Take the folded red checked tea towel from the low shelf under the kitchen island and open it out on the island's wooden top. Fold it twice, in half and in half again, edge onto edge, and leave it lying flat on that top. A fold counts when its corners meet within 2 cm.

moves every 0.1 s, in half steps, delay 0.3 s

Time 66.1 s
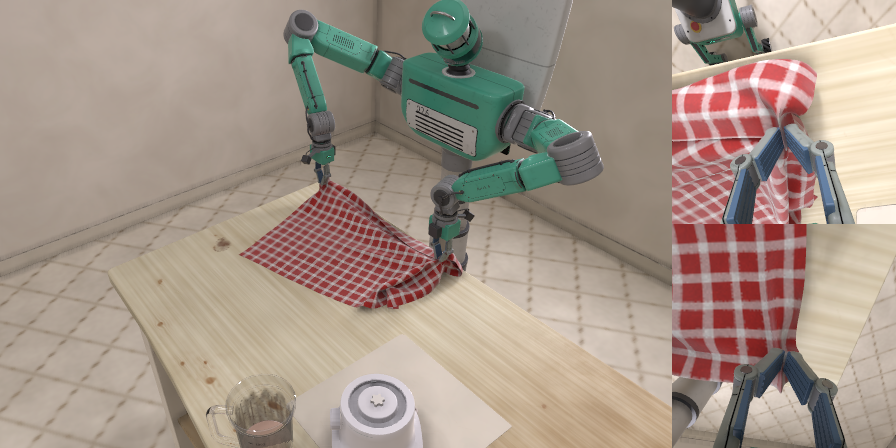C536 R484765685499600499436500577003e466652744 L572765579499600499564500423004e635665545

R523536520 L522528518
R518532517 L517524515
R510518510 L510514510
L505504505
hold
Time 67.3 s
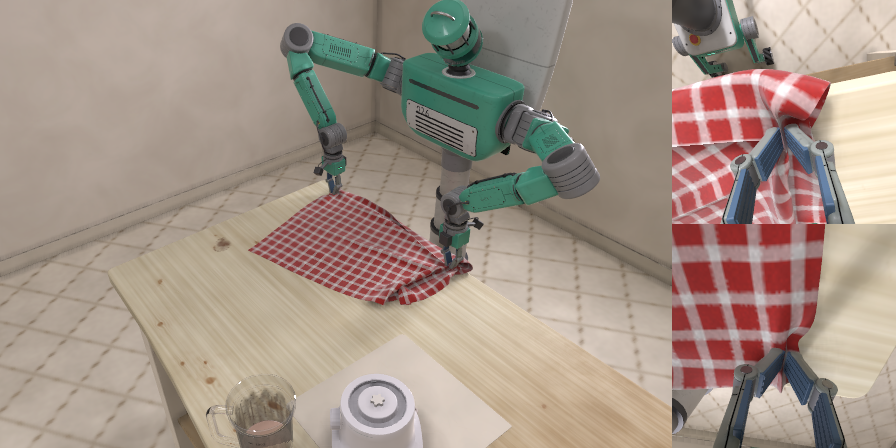C536 R492778692500600500436500577003e463660739 L580776586500600500564500423004e634672543

R500498502
hold
R500500502500500500508 L500500502500500500510
R500508502 L500506502500500500508
R500512502500498500522 L502510502500498500522
R499508504
R497508507500498500515 L504502499500498500529
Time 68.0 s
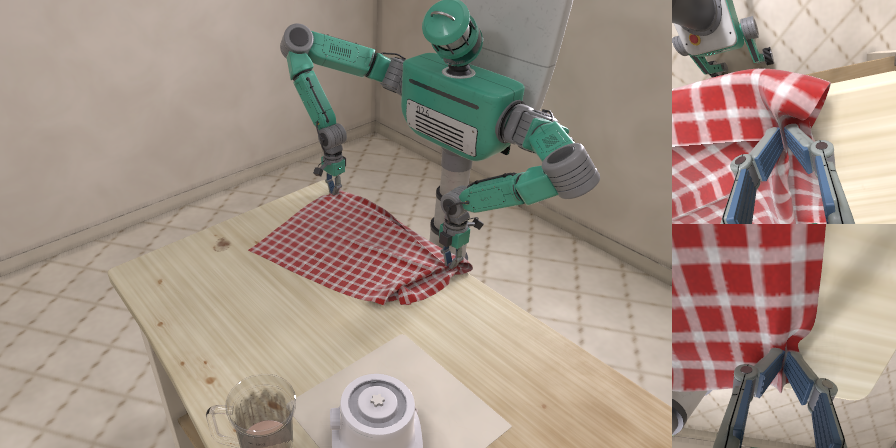C536 R492779691500600500436500577003e463660739 L580776586500600500564500423004e634672543

R494506509 L507498494
R492506512 L509498492
R491504514 L511498492
R491504516500498502500 L509498492500498500500
R491504514 L507498494
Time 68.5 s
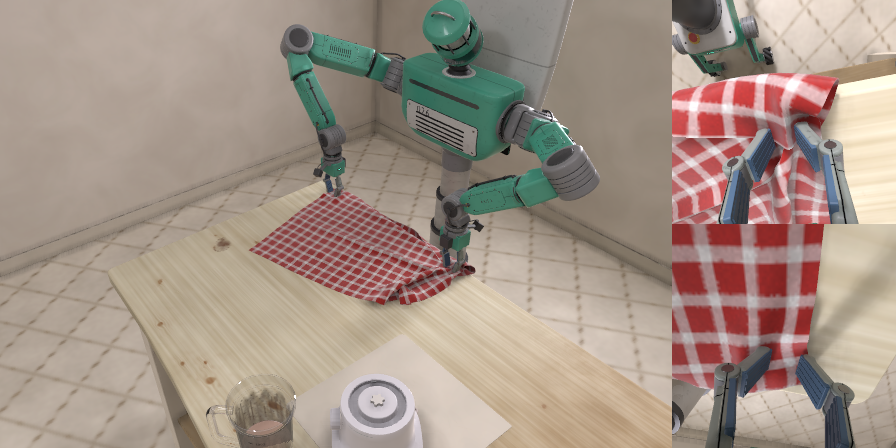C536 R491780692500600500435500576035e463661739 L581778585500600500565500424034e634673543

R492490512 L504484497e518498498
R496454509e512468526 L502446500e527478504
R499424504e522448538 L498418500e535460509
R498418498 L496418499e525458513
R490428492 L489432494500498500500e515466511
